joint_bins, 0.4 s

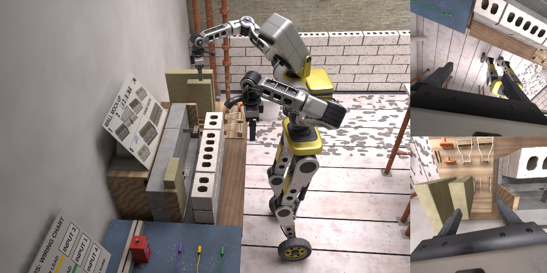R joints 125 55 -123 86 -71 87 23, 479 -350 388, 1 -1 -100, -4 100 -1, 80. L joints 13 127 18 111 137 -103 28, 279 337 559, 0 0 -100, 0 -100 0, 110. Torso joints 480. Base. Camera 409 1397 1470, 3 -75 -66, -100 2 -8

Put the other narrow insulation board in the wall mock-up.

130 130 128 131 127 128 129 185 131 127 127 129 128 127 129 255 128 173 127 122
